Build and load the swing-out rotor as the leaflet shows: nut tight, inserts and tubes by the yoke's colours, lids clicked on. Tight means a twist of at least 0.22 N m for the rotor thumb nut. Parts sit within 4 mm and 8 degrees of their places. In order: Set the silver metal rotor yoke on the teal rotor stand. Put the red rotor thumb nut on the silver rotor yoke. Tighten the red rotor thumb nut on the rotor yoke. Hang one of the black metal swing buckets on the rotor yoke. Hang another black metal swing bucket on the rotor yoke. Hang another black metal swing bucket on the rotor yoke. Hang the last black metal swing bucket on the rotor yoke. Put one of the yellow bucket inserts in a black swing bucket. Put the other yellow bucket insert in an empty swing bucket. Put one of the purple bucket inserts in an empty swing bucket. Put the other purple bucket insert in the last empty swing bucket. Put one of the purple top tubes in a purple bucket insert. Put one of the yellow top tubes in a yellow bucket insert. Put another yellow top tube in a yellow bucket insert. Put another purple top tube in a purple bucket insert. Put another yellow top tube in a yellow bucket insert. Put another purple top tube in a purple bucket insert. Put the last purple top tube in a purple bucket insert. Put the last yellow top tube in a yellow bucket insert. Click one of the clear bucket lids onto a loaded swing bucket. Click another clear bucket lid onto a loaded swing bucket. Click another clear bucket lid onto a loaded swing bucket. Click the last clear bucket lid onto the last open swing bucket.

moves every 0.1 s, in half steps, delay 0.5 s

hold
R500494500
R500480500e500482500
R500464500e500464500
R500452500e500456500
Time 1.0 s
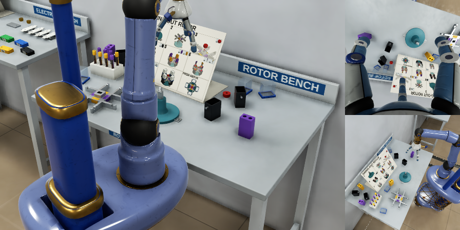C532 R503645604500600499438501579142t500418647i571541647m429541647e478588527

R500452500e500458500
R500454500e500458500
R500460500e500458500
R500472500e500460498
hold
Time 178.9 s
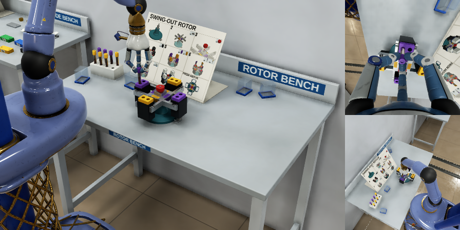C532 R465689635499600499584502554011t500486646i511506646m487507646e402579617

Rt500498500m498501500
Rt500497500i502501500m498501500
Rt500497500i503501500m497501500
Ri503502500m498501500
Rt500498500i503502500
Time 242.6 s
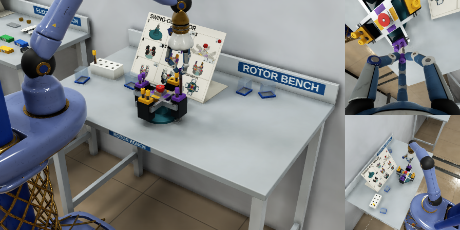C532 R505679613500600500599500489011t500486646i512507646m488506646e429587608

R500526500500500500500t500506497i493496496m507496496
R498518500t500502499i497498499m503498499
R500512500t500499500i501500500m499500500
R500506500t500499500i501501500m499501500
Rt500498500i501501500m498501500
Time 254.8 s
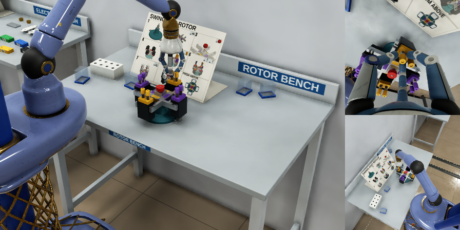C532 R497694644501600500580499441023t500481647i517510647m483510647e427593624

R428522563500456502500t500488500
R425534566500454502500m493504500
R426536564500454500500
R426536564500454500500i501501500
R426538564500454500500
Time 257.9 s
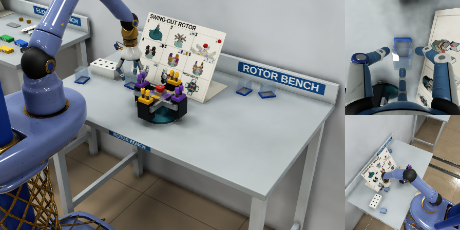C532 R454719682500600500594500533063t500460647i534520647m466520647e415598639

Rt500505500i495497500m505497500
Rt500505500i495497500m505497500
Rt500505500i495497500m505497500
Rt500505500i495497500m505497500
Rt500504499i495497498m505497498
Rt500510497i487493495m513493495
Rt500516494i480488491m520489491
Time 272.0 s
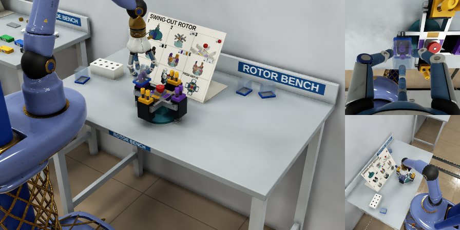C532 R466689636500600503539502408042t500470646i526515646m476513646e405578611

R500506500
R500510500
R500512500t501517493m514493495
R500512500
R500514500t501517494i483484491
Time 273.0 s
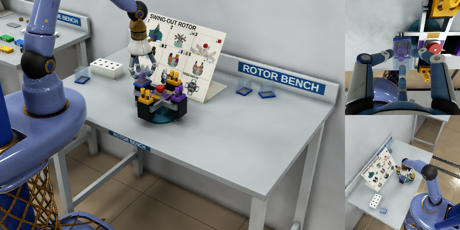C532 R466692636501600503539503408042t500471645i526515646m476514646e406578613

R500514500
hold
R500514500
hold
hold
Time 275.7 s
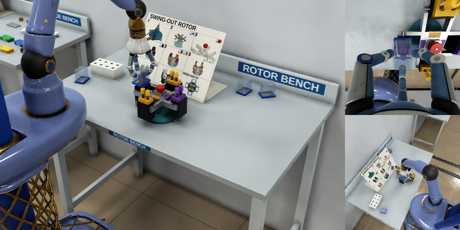C532 R465691637500600503539502408041t500471646i525515646m476514645e405578612

hold
R500516502498500502500
R503516505
hold
R500518502
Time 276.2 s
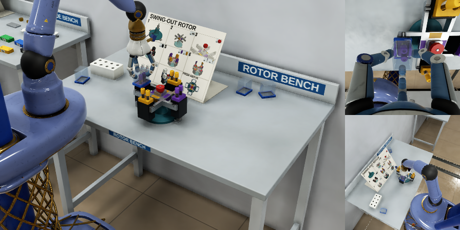C532 R465692636501600503539503408041t500471646i525515645m476513645e406578612

R500518500
hold
hold
R502508502
R503498503
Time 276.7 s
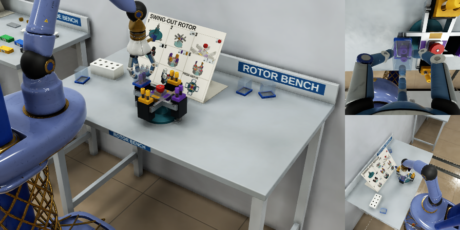C532 R465692637500600503539503408041t500471645i525516645m476513645e406578613

R503492503
R502486502
hold
hold
hold
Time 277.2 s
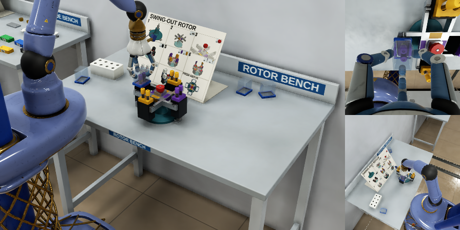C532 R466691637500600503539503408041t500471646i525516646m476513645e406578613

hold
hold
R501498496
R503498493
R503500493
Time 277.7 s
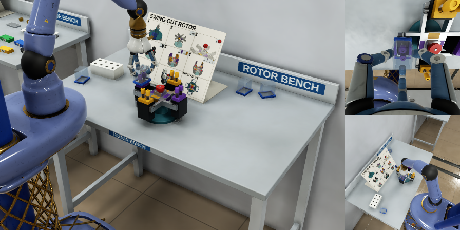C532 R466690637500600503539502408041t500471646i525516646m476513645e405578612

R502502498
R500506500
R500508500
R500510500
R500512500
R500512500
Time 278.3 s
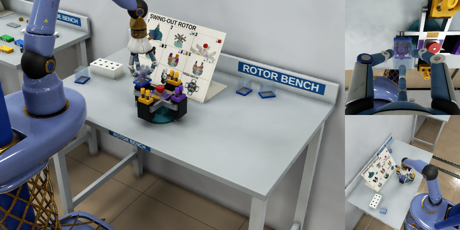C532 R466690636500600503539502408041t500471646i525516646m476513645e405578612

R500514500
R500514498
R497514497
R500514502
R503514505
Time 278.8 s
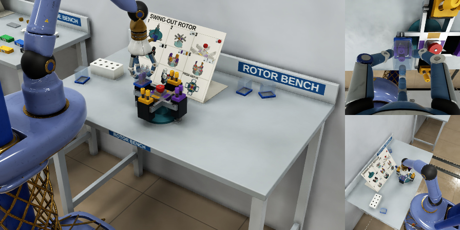C532 R466692636500600503539503408041t500471646i525516646m476513645e406578613

R503516503
R500516500
hold
hold
R500506502
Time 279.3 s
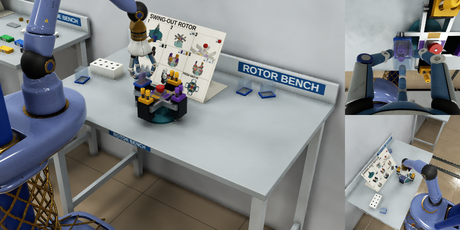C532 R467692636500600503539503408041t500471645i525516645m476513645e407579613

R501498504
R502490502
R502486500
R500490500
hold
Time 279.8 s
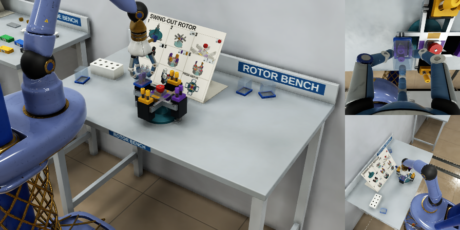C532 R466692636500600503539503408041t500471645i525516645m476513645e406579613

R500498500
hold
hold
hold
R498500498500498498500
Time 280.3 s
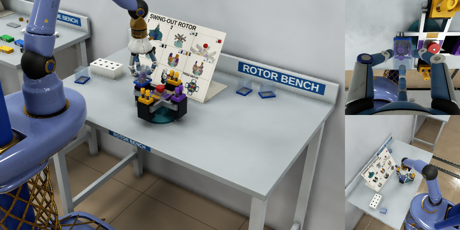C532 R467690636500600503539502408041t500471646i525516646m477513645e406578612

R495498497499496496500
R496498499
R500502500
R500506500
R500506500
R500510500
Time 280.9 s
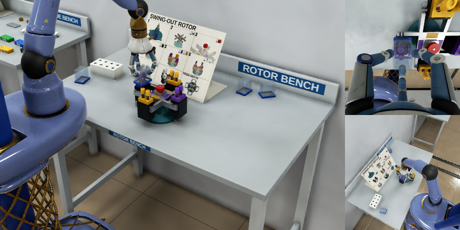C532 R466690636501600502540502408041t500471646i525516646m477513645e405578611

R500514500
R500512500
R500512500
R500512498
hold
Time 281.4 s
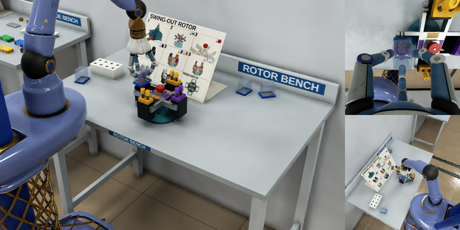C532 R466691636502600502540501409041t500471646i525516646m477513645e405578612

R500512502498500500500
R503512503
hold
R500514500
hold
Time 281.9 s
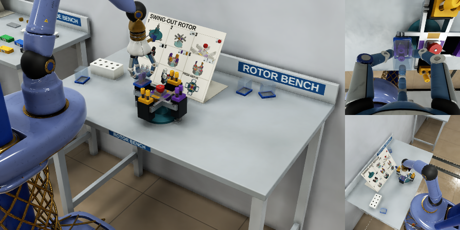C532 R466692636502600503540502409041t500471645i525516646m477513645e406578612

hold
R500504502
R500494502
R502488502
R500484500
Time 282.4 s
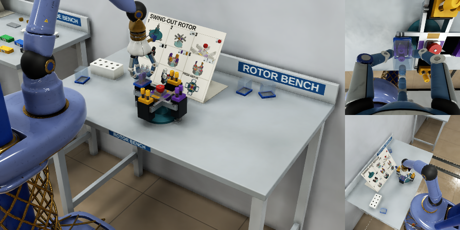C532 R466692636502600502541501409040t500471645i525516646m477513645e406578612

R500488498
R500496500
hold
hold
hold
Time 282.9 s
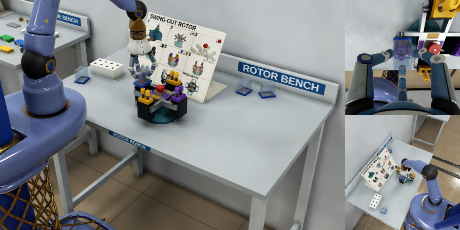C532 R467690636502600502540501409041t500471646i525516646m477513645e405578611

R498502502500498498500
R497504505
R497506503
R498506500
R500502500500500498500
R500500500
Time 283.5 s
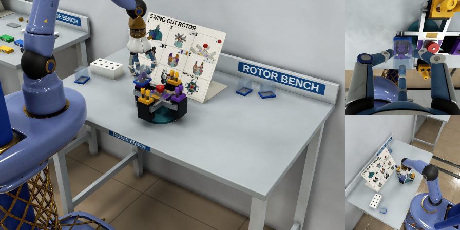C532 R466689636502600502541501409041t500471646i525516646m477513645e404578611

hold
hold
hold
R500504500
R500508500
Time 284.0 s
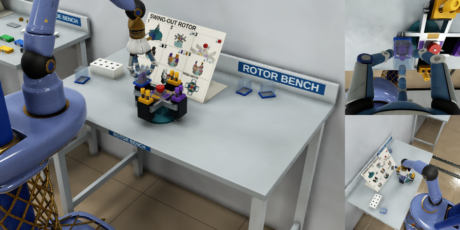C532 R466691637503600501541500409041t500471646i525516646m477513645e404578612

R500508500
R500508500
hold
hold
hold
hold
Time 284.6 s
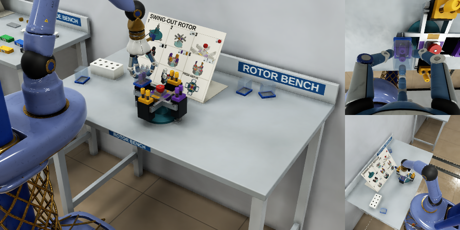C532 R466692637503600501541500409041t500471646i525516646m477513645e405578613

hold
R502500498
hold
R502502500
R500504500
R500506500
R500506500
hold
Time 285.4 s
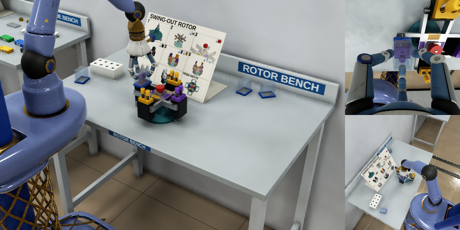C532 R466693637503600501541500409041t500471646i525516646m477513645e405578613

hold
hold
R500506500
R500508500
R500506500
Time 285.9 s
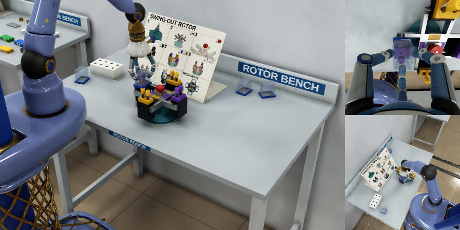C532 R466694637503600501541500409041t500471646i525516646m477513645e406579614

R500506500
hold
hold
hold
R500502500
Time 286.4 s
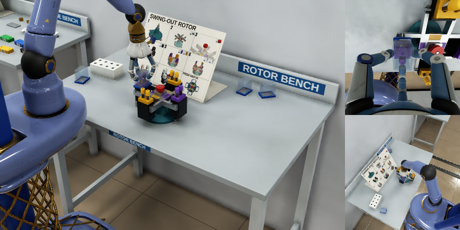C532 R466695636503600501541500409041t500471646i525516646m477513645e406579614

R500500500
hold
Rt500512496i486490494m513493495
Rt500504499i495497499m504497499
Rt500499500i501500500m499500500
Rt500499500i501501500m499501500
Rt500498500i501501500m499501500
Rt500498500i501501500m498501500
Rt500494500i505502500m494504500
Rt500493500i506502500m492505501
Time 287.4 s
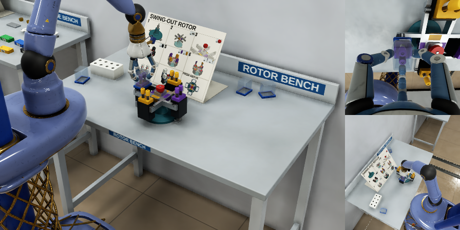C532 R466695636503600501541500409044t500469646i527517646m476513645e406579614

hold
Ri503501500
hold
Rm499501500
hold
hold
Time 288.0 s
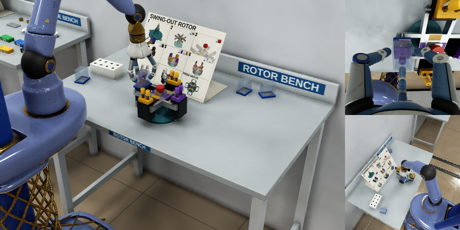C532 R466695636503600501541500409057t500462646i531519646m469517646e406579614

R500496500
R498486498
R496472501
R484454512498498500500
R467446528498496502500
R445470547500494502500
R428498563500492502500
R422516571498490500500
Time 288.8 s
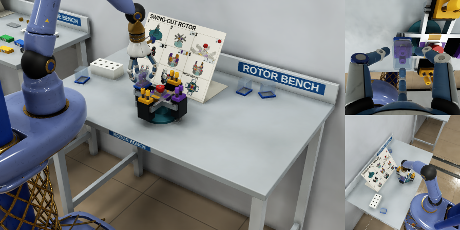C532 R466693636503600501541500409061t500461646i533520646m467519646e404578612

R419520569498490502500
R419522568500490502500
R419522569500490502500
R419522569500490502500
R419522569502490502500
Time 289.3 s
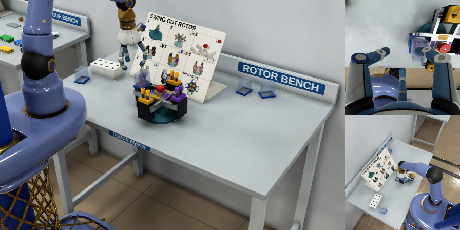C532 R453686648503600501546499411061t500461646i533520646m467519646e397575609

R421520567502492502500
R419522568500490502500
R419522569500490502500
R421522569500490502500
R421520567500490502500
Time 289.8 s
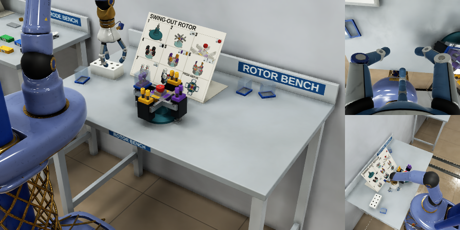C532 R431692667502600500554499416061t500461646i533520646m467519646e391578617

R423522567503490503500
R435524558502492502500
R450526542500494502500
R471524525500496502500
R488520511502496502500
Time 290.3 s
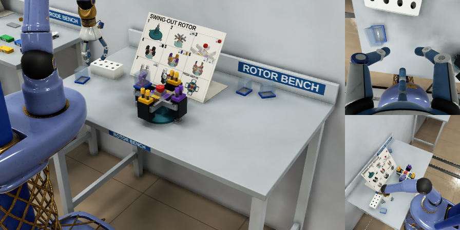C532 R409698686502600499562499422061t500461646i533520646m467519646e384584630

R497512503
hold
hold
hold
hold
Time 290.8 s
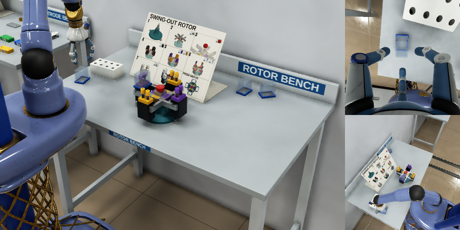C532 R395705698500600499567499426061t500461646i533520646m467519646e380590638

R502508498500502500500
R501520494500506500500
R500534492500508500500
R500544492500508500500
R499542494
R500534498500502500500
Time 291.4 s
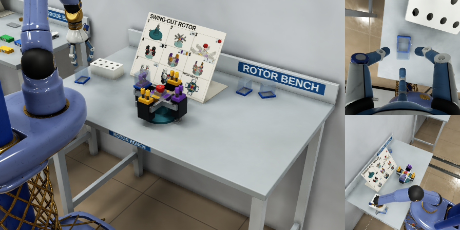C532 R395706698500600500567500426061t500461646i533520646m467519646e380590638

R500522500
R500514500
R500506500
hold
R500500500
